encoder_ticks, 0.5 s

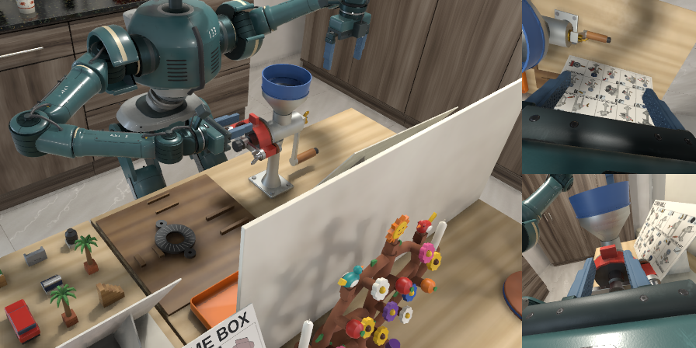R joints 75 60 -83 114 -10 37 -90, 410 -53 1043, -1 100 -4, 100 1 0, 43. L joints 128 47 -97 88 116 -111 44, 441 264 1150, 0 0 -100, 0 100 0, 110. Torso joints 329. Base. Camera 1192 -697 1682, -58 54 -62, 64 77 7
2907,2735,1108,3342,1936,2474,1022,43,3503,2586,942,3049,3365,781,2549,110,329,0,0,2048

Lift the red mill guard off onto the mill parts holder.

2894,2662,1108,3347,1946,2393,996,43,3503,2587,942,3050,3364,782,2550,110,330,0,0,2048
